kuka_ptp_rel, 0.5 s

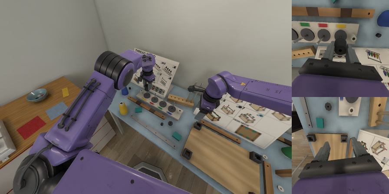R joints 128 38 52 107 91 86 -55, 481 -160 982, 0 0 -100, 100 -9 0, 69. L joints 122 -12 -8 61 35 -72 -6, 634 185 927, 0 0 -100, 43 90 0, 37. Torso joints 730. Base. Camera 123 25 1441, 61 21 -76, 32 -95 0

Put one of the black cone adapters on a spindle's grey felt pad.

L: PTP_REL {A1 -3.53, A2 -0.03, A3 -0.21, A4 -0.66, A5 -0.96, A6 3.46, A7 -1.19}
L: GRIP(0.0)
